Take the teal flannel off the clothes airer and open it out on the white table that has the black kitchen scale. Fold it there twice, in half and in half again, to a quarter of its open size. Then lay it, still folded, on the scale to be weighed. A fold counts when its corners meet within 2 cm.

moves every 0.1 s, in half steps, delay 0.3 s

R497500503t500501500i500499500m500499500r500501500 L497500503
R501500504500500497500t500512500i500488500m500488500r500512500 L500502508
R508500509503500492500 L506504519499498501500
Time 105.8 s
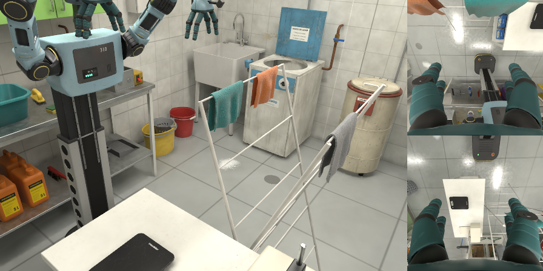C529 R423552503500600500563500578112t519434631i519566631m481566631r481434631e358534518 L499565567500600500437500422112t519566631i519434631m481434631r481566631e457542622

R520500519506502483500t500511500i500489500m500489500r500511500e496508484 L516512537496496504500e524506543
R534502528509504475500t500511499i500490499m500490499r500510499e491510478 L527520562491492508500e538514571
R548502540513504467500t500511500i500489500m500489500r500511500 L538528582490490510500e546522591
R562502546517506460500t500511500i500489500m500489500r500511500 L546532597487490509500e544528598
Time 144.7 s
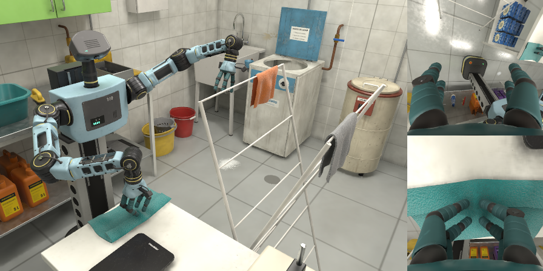C529 R441708482500600500435500424012t518484628i519512628m481512627r481489627e366666488 L527640621481594472460467415112t519566631i519434631m481434631r481566631e472618666

Rm500495499r500505499
R497500500t500506499i500494499m500494499
Ri500493498m500494498r500506498
Rt500507498i500492497m500493498r500507498
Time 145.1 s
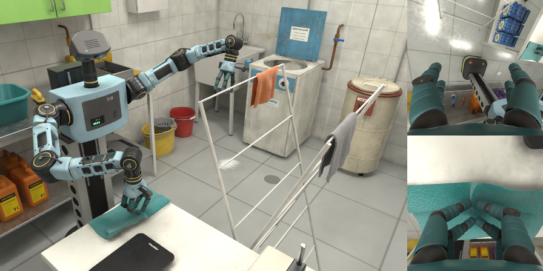C529 R441708482500600500435500424003t518488629i519507628m481506627r481494627e366666488 L527640621481594472460467415112t519566631i519434631m481434631r481566631e472618666

Rm500493497r500508497
Rt500507497i500491497
Rm500492497
Rt500508498
hold
Rt500508497i500491496r500508496
Rt500509496i500490495m500491496r500509496
hold
Ri500490496
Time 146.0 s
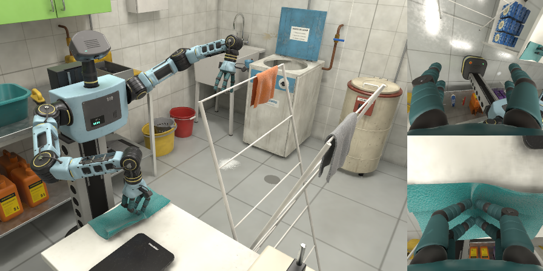C529 R441708482500600500435500424002t518489630i519507628m481506628r481494628e366666488 L527640621481594472460467415112t519566631i519434631m481434631r481566631e472618666

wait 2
R496496501
R494492503
R493484504
R491474505
R494464503e502480496
R497456500
R500454497
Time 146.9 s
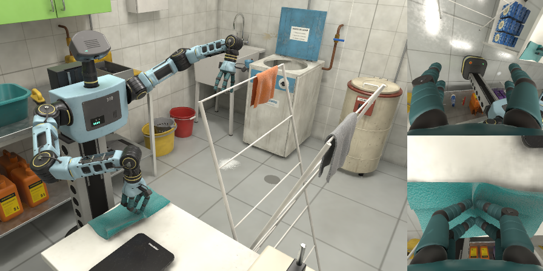C529 R441706482500600500435500424002t518489630i519507629m481506628r481494628e365666488 L527640621481594472460467415112t519566631i519434631m481434631r481566631e472618666

R503458494
R506466495
R504476496
hold
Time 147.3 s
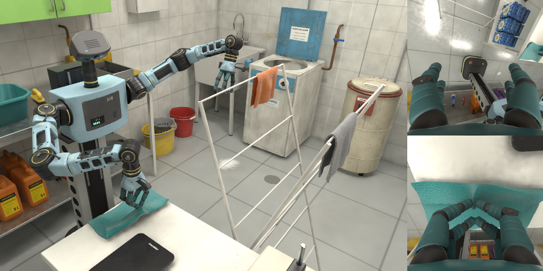C529 R441699482500600500435500424002t518489630i519507629m481506628r481494628e366662487 L527640621481594472460467415112t519566631i519434631m481434631r481566631e472618666

hold
Rt500508497
hold
Ri500489495
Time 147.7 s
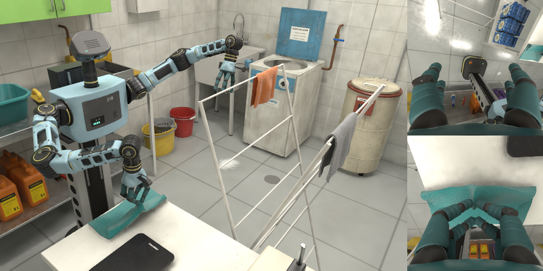C529 R442696481500600500435500424002t518489630i519508629m481506628r481494628e368660487 L527640621481594472460467415112t519566631i519434631m481434631r481566631e472618666

Rr500510496
hold
hold
Rt500509497
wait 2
Rt500509496i500488495m500490495r500510495
hold
Rt500507497i500491496m500493497r500507497
Rt500505498i500493498m500495499r500505499
Rt500504498i500495498m500497499r500503499
R499498499t500503499i500496499m500498499r500502499
R502500496i500497499m500498499r500502499
R506500492r500501499
R513502488t500503499i500498500m500499500r500501500
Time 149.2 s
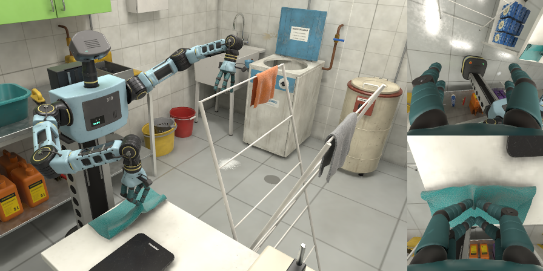C529 R442696481500600500435500424002t518490630i519508629m481507629r481494629e368660487 L527640621481594472460467415112t519566631i519434631m481434631r481566631e472618666

R521502481
R528506477t500502499r500501500
R528512474m500499500
R526518478
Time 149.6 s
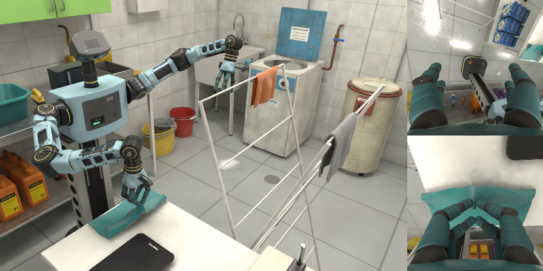C529 R444696480500600500435500424003t518489631i519509630m481507629r481493629e370660488 L527640621481594472460467415112t519566631i519434631m481434631r481566631e472618666

R523522478
R519520482i500498499
R515516486
R509510492
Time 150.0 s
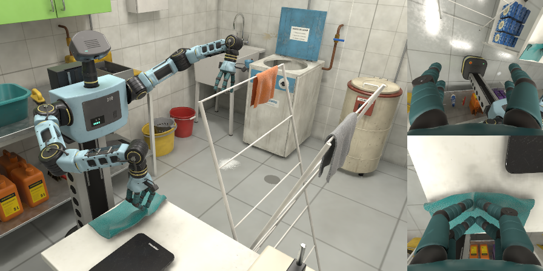C529 R449698476500600501435500424003t518489630i519509630m481508630r481493630e375659491 L527640621481594472460467415112t519566631i519434631m481434631r481566631e472618666

R504506496
hold
hold
Rt500502500
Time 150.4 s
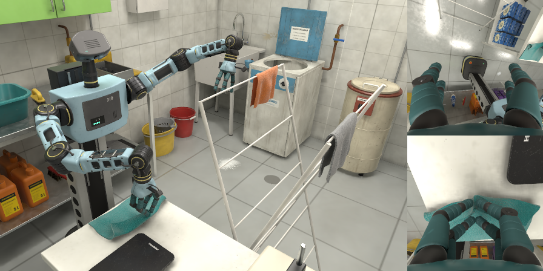C529 R451701474500600501435500424003t518490630i519509630m481507630r481493630e378659492 L527640621481594472460467415112t519566631i519434631m481434631r481566631e472618666

hold
hold
hold
hold
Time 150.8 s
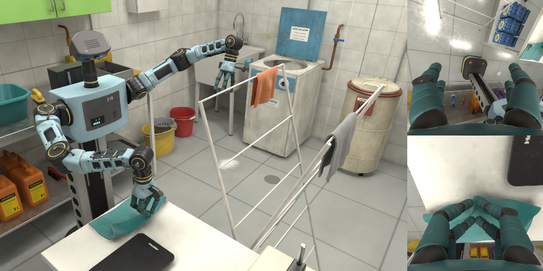C529 R452702474500600500435500424003t518490630i519509630m481507630r481493630e378659492 L527640621481594472460467415112t519566631i519434631m481434631r481566631e472618666

hold
Ri500497499
R499500499
R502502496
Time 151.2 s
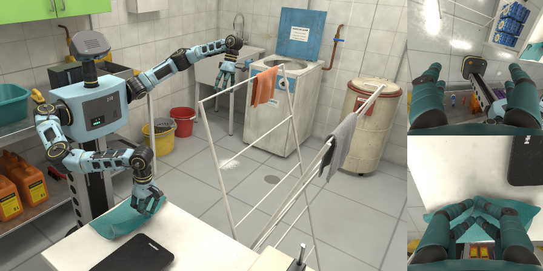C529 R452702474500600500435500424003t518490631i519509630m481507630r481493630e378659492 L527640621481594472460467415112t519566631i519434631m481434631r481566631e472618666

R507506493
R512510492
R517516489
R519520488
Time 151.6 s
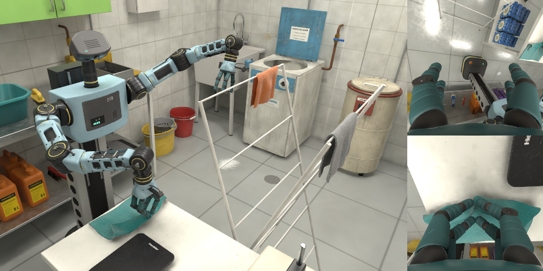C529 R452702473500600500435500424003t518490631i519509630m481507630r481493630e378659493 L527640621481594472460467415112t519566631i519434631m481434631r481566631e472618666

R517522489
R512522492
R507516493
R504512496
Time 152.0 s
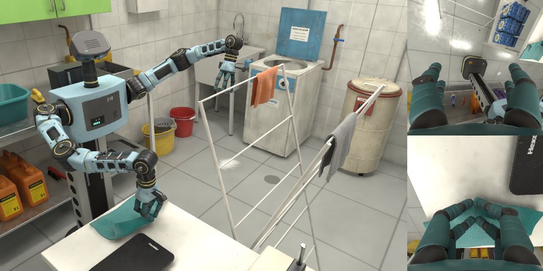C529 R456705471500600501435500424003t518490631i519509630m481507630r481493630e384658496 L527640621481594472460467415112t519566631i519434631m481434631r481566631e472618666

hold
hold
hold
hold
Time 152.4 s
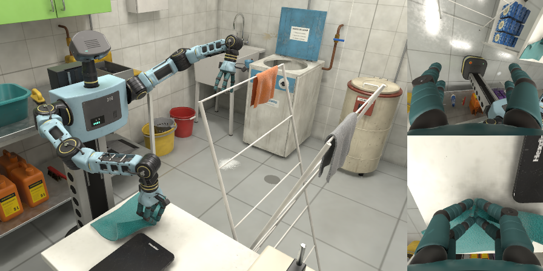C529 R457708470500600500435500424003t518490631i519509630m481508630r481493630e386658498 L527640621481594472460467415112t519566631i519434631m481434631r481566631e472618666

Rm500499500
Rt500497500i500503500m500505501r500495501
Rt500488501i500512501m500514502r500486502
Rt500484501i500517501m500518501r500480502
Rt500487500m500515500r500481501
Ri500509500r500485500
Rr500489500
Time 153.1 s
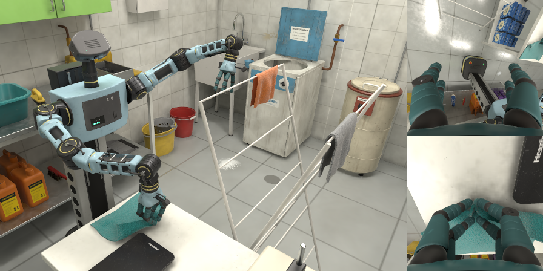C529 R457708470500600500435500424016t518483631i519515631m481515631r481487631e386658498 L527640621481594472460467415112t519566631i519434631m481434631r481566631e472618666

Rr500493499
hold
Rr500503500
Rr500505500
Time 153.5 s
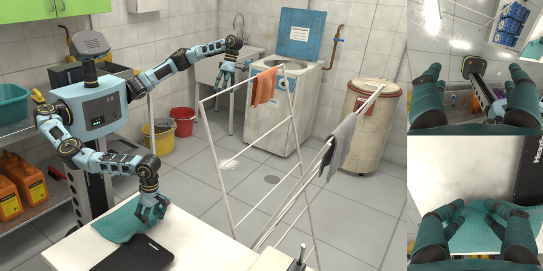C529 R457708470500600500435500424036t518473631i519526631m481526631r481471631e386658498 L527640621481594472460467415112t519566631i519434631m481434631r481566631e472618666

hold
hold
hold
hold
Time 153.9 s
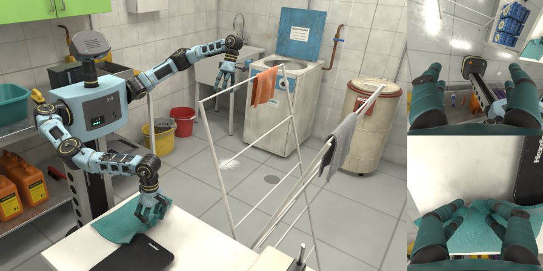C529 R457708470500600500435500424037t518473631i519527631m481527631r481470631e386658498 L527640621481594472460467415112t519566631i519434631m481434631r481566631e472618666

hold
hold
hold
hold
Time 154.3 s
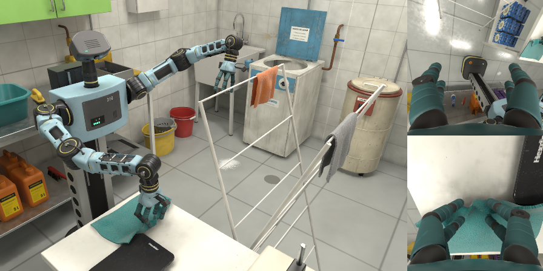C529 R457708470500600500435500424037t518473631i519527631m481527631r481472631e386658498 L527640621481594472460467415112t519566631i519434631m481434631r481566631e472618666

R497496500497500497500
R500492497495500494500
R502482496490500490500
R503470494489500485500
R503456497489500485500
R497446500493498490500t500505500i500495500m500495500r500506500
R491448511497492497500r500510500
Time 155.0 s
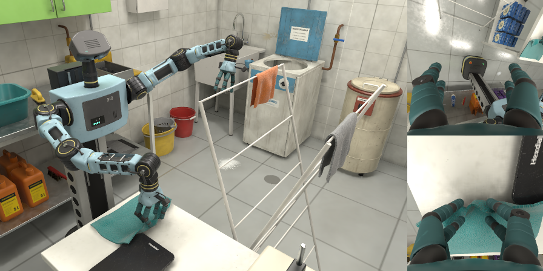C529 R458707470502600498435500424037t518473631i519527631m481527631r481472631e384659497 L527640621481594472460467415112t519566631i519434631m481434631r481566631e472618666

R484458521501482501500t500505500i500495500r500504500
R477474535504470507500t500505500i500495500m500495500r500504500e489488491
R473486544507462510500t500502500i500498500m500498500r500500501
R470494550507458513500t500504499i500494499m500494499r500506499
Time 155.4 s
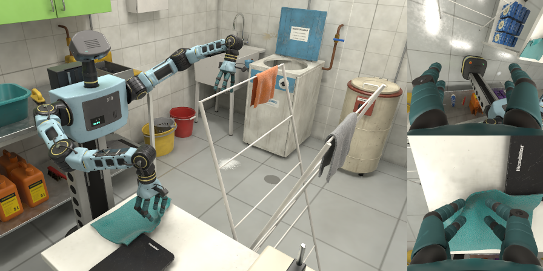C529 R458699469509599493436500423031t518477631i519524631m481524631r481477631e380657494 L527640621481594472460467415112t519566631i519434631m481434631r481566631e472618666

R471498548507458513500t500501500i500499500m500499500r500501500
R476500539508464512500t500505499i500492498m500493498r500507498
R482500528505474509500t501500500i500499500m500500501r500501500
R488500517t500504499i500493498m500493498r500507498
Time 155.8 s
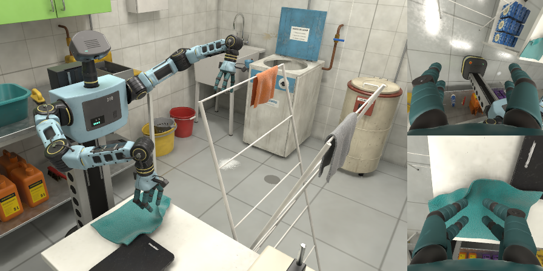C529 R455696476505600496451499413023t518481631i519520631m481520631r481480631e378656492 L527640621481594472460467415112t519566631i519434631m481434631r481566631e472618666

R493500507503494503500t500498501i500503501m500502501r500498501
R494500503501498501500i500503501
hold
Rt500499500
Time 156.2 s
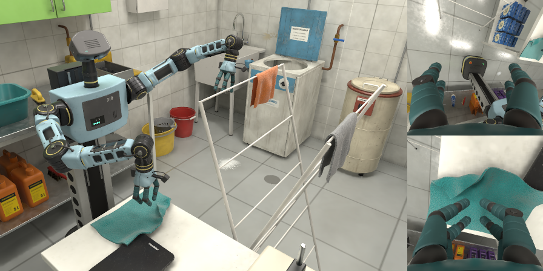C529 R452696481501600499467499406015t519484630i519515630m481516630r481485630e377657491 L527640621481594472460467415112t519566631i519434631m481434631r481566631e472618666

Rt500499500i500502500m500502500r500498500
R499500501500496500500t500498500i500503500m500503500r500497500
R500500503499490499500i500502500m500502500
R501502504499480499500
R501502507499468499500
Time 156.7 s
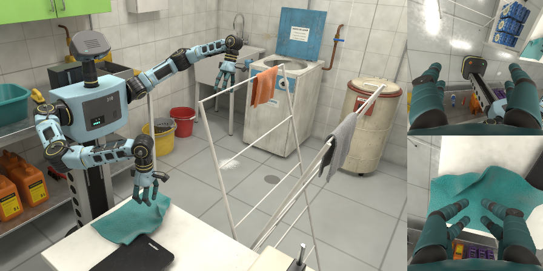C529 R452696482500600500468500405020t518482631i519518631m481518631r481482631e377657492 L527640621481594472460467415112t519566631i519434631m481434631r481566631e472618666

R500504508497460497500
R501504510497456497500
R501504510497454497500
R501504510497454497500
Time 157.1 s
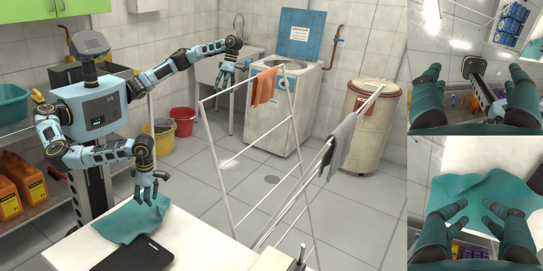C529 R452696482500600499477499403024t518480631i519520631m481520631r481480631e377657492 L527640621481594472460467415112t519566631i519434631m481434631r481566631e472618666

R502504511497452497500
R503506509496452498500
R503506509496450498500
R501504510496450498500
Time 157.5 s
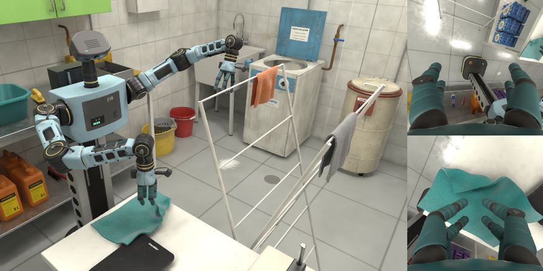C529 R453697484502600498503498400024t518480631i519520631m481520631r481480631e377658491 L527640621481594472460467415112t519566631i519434631m481434631r481566631e472618666

R502504511497450497500
R502504511497452497500e499496499
R502504511497452497500
R501504510497454497500
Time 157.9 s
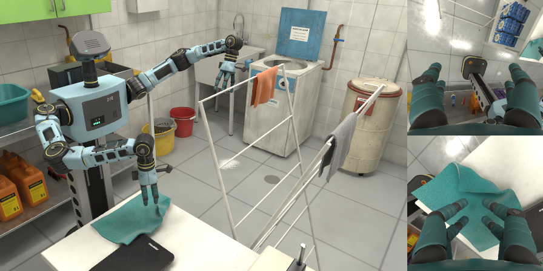C529 R454698486504600496534495406024t518480631i519520631m481520631r481480631e376658491 L527640621481594472460467415112t519566631i519434631m481434631r481566631e472618666

R503504509499454499500
R503504509499452499500
R504504510496452498500
R502506511496450498500
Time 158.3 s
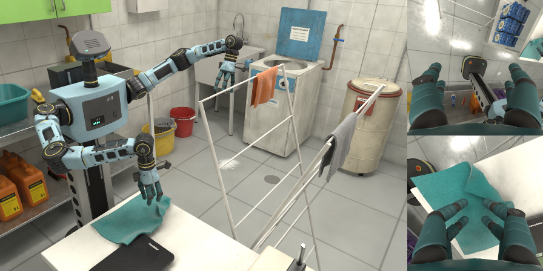C529 R455699487506600496556493417024t519480631i519520631m481520631r481480631e376658491 L527640621481594472460467415112t519566631i519434631m481434631r481566631e472618666

R502506511497452497500
R501504510497450497500
R501504510497452497500
R501504510497450497500
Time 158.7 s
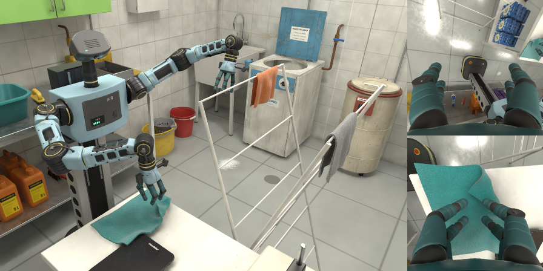C529 R456700489508600496576491436024t518480631i519520631m481520631r481480631e375658491 L527640621481594472460467415112t519566631i519434631m481434631r481566631e472618666

R503508509497454497500
R501512507497460497500
R500520506499472499500
R498530504499482499500e500506500
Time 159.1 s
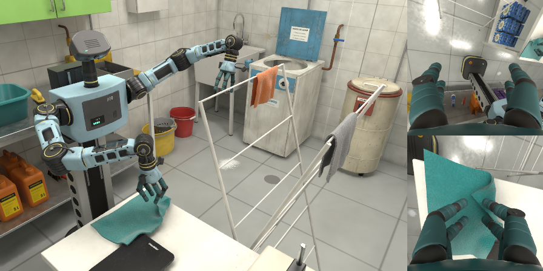C529 R456701491511599497591489460024t518480631i519520631m481520631r481480631e375659491 L527640621481594472460467415112t519566631i519434631m481434631r481566631e472618666

R499534501500492500500
R497536500
R497528500
R497518500t500499500i500501500m500501500r500499500
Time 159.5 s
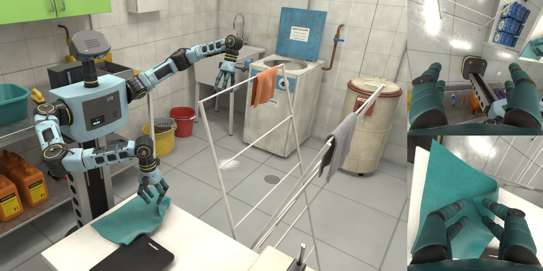C529 R457704492512599498597488478024t518480631i519520631m481520631r481480631e374660491 L527640621481594472460467415112t519566631i519434631m481434631r481566631e472618666

R499508499500500500500t500497500i500503500m500503500r500498500
R501502499500500503500t500499500i500501500m500501500r500499500
R504502499t500494500i500505500m500506500r500494500
R506502497501500504500t500496500i500502500m500504500r500497500
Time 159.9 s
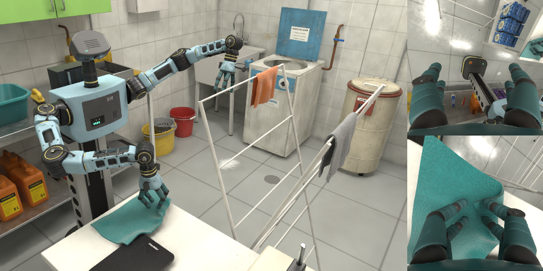C529 R457709492512599498597488480024t518480631i519520631m481520631r481480631e374662491 L527640621481594472460467415112t519566631i519434631m481434631r481566631e472618666

R506502497t500491500i500509500m500510500r500491500
R504500499500500503500t500494500i500506500m500506500r500494500
R504500499500500503500t500489500i500512500m500511500r500489500
R504500499t500492500i500508500m500507500r500492501
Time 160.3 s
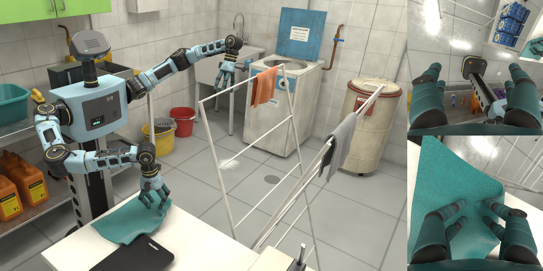C529 R458709492510599498597490480030t519477631i519523631m481523631r481477631e376661492 L527640621481594472460467415112t519566631i519434631m481434631r481566631e472618666

R506502497500500503500t500488500i500511500m500511500r500488501
R506502497i500509500m500509500r500490500
R504502499t500490499i500510499m500509499r500489499
R506502500501500501500t500491499i500509499m500503500r500489499
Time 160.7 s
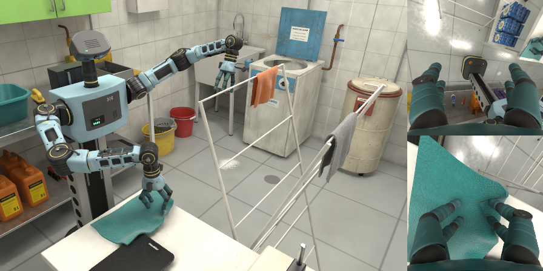C529 R459709491508600498598492480049t519467631i519532631m481533631r481468631e379661493 L527640621481594472460467415112t519566631i519434631m481434631r481566631e472618666

R504500499i500508499m500500501r500490499
R504500499t500494500m500498501r500493500
R504500499500500500500t500500501i500500501r500499500
R504500499t500502501m500501500r500501501
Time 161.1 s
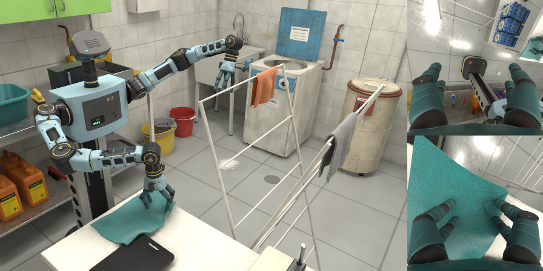C529 R461709491507600499598493480070t519456630i519543630m481540630r481459630e381660494 L527640621481594472460467415112t519566631i519434631m481434631r481566631e472618666

R506500497499500501500m500504500r500501501
R506500497m500506500r500500501
R506500497t500499501i500502501m500508500r500498501
R507500499500500500500t500500501i500501500r500499500
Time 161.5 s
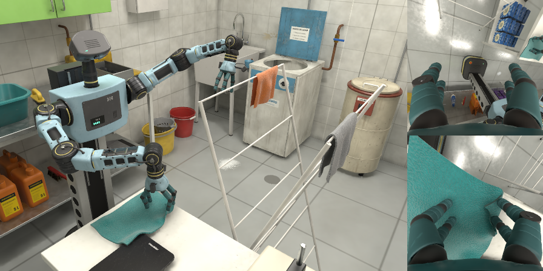C529 R462709491506600499598494480073t518455631i519544631m481539631r481456630e382660495 L527640621481594472460467415112t519566631i519434631m481434631r481566631e472618666

Rt500495500i500504500m500507500r500495500
R504500499t500497500i500502500m500503500r500496500
R504500499500500500500t500493500i500506500m500505500r500492500
R506500497t500495500i500503500m500501500r500494500
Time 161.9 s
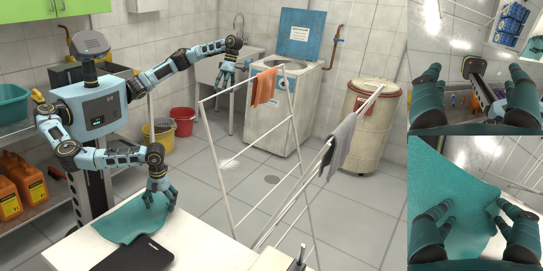C529 R463709491505600499598495479075t518454631i519545631m481545631r481454631e384660496 L527640621481594472460467415112t519566631i519434631m481434631r481566631e472618666

R504500499t500491499i500506500m500505500r500490499
R504500499500500500500
R503500500i500504500r500493499
hold
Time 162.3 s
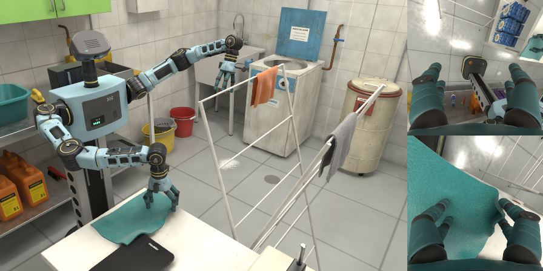C529 R465709491505600499598495480085t518448631i519549631m481550631r481449631e385659498 L527640621481594472460467415112t519566631i519434631m481434631r481566631e472618666

Rt500501501i500498500m500498500r500501501
R497500500t500508502i500491501m500491501r500511502
Rt500514502i500482501m500483501r500520502
Rt500516501i500478500m500479500r500525501
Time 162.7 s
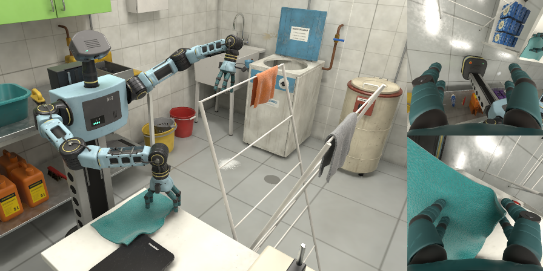C529 R466709490504600499598496480095t518442630i519553631m481553631r481442630e387659499 L527640621481594472460467415112t519566631i519434631m481434631r481566631e472618666

Ri500485499m500485499r500518500
Rt500509499i500491498m500491498r500512499
Rt500509498i500494498m500494498r500509498
Rt500509499i500495499m500495499
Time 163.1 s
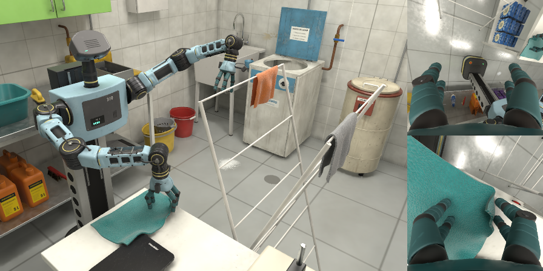C529 R465709490504600499598496480070t518453632i519539632m481539632r481456632e387659499 L527640621481594472460467415112t519566631i519434631m481434631r481566631e472618666

hold
Rt500505500i500497500m500497500r500504500
hold
Rt500503500r500502500
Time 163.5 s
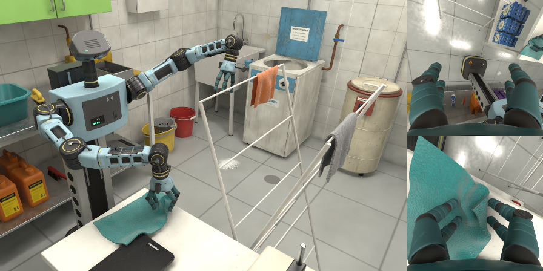C529 R466709490504600499598496480048t519465631i519529630m481529630r481468631e387659499 L527640621481594472460467415112t519566631i519434631m481434631r481566631e472618666

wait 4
R494498500i500501500m500501500r500499500
Rt500495500i500507501m500507501r500495500
Rt500492501i500512501m500512501r500491501
Rt500491500i500512500m500511500r500490500
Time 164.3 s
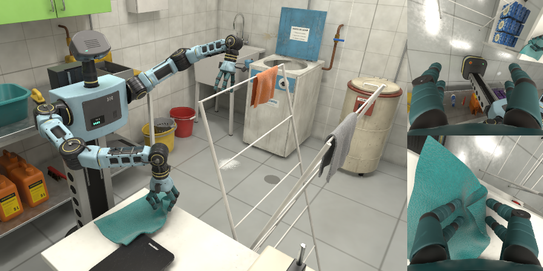C529 R466709490504600499598495480040t519470631i519526630m481527630r481471631e387659499 L527640621481594472460467415112t519566631i519434631m481434631r481566631e472618666

R496500501i500508500m500508500r500491500
Rt500496500r500493500
Rt500495500i500504500m500505500r500492500
Rt500495500r500493500
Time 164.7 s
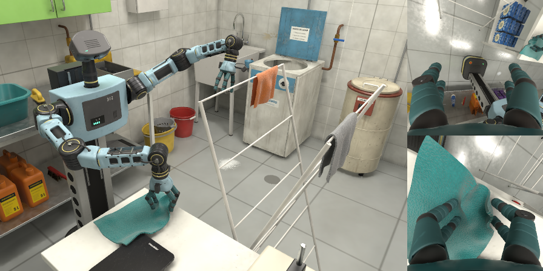C529 R465709490504600499598495480058t519462631i519537631m481537631r481463631e386659499 L527640621481594472460467415112t519566631i519434631m481434631r481566631e472618666

R494500500t500492499i500506500m500505500r500491499
Rm500504500
R493500501t500495500r500494500
Rr500497500
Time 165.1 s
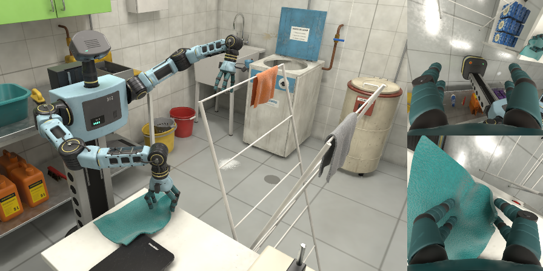C529 R465709490504600499598495480070t519456631i519542631m481542631r481455631e386659498 L527640621481594472460467415112t519566631i519434631m481434631r481566631e472618666

Rt500496500i500503500m500504500r500496500
Rt500497500i500503500r500497500
R494500500t500495500i500505500m500505500r500495500
Rm500504500
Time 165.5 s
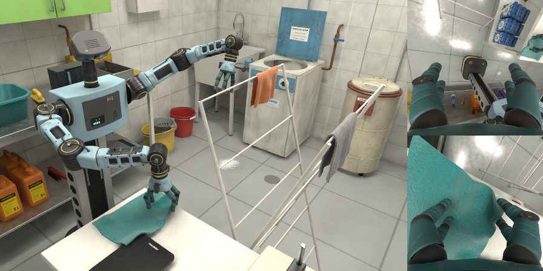C529 R465709491504600499598495480078t519451631i519545631m481545631r481450631e386659498 L527640621481594472460467415112t519566631i519434631m481434631r481566631e472618666

Rt500494500i500506500m500506500r500493500
R493500501
Rt500494500i500506500m500506500r500493500
R493500501
Rt500494499i500506500m500506500r500493499
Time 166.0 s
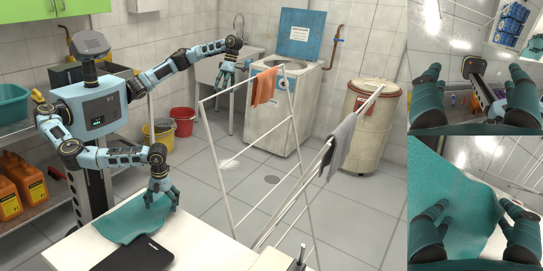C529 R464709491504600499598495480088t518446631i519550631m481550631r481446631e385659498 L527640621481594472460467415112t519566631i519434631m481434631r481566631e472618666

R494500500m500504500
R494500500t500494499i500506500m500506500r500493499
R493500501
R493498501t500495500i500505500m500505500r500495500
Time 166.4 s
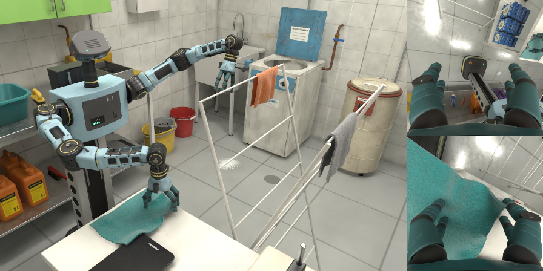C529 R464709491504600499598496480100t518440631i519556631m481556631r481439631e385659497 L527640621481594472460467415112t519566631i519434631m481434631r481566631e472618666

R493498501
Rt501497500i500504500m500504500r500497500
R494492500
R494482500t500500501r500499500
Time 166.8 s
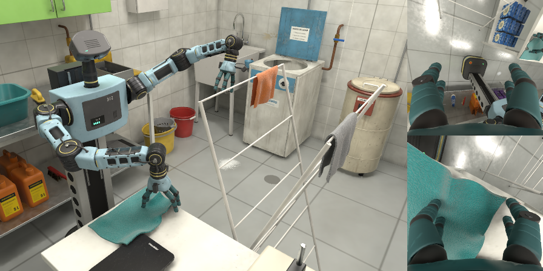C529 R463709491504600499598496480112t518433630i519562631m481562631r481433630e384660497 L527640621481594472460467415112t519566631i519434631m481434631r481566631e472618666

R497466500t500503501r500501500
R497452500r500503501
R493446501r500503501
R486448502
